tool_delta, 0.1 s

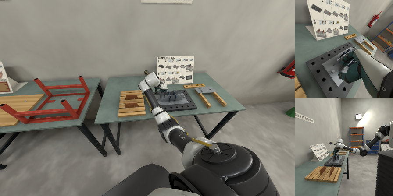R 101 516 628, -8 98 19, 84 -4 54, 26, tips 15 26 124, 24 67 126, 6 67 126, -10 40 66, -21 39 60. Base. Head -32 42. Camera 636, 1 68 73, 100 -1 0

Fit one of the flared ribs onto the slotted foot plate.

R515448502507501472501t500500500i500500500m500501500r500500500l500500500 B500500500
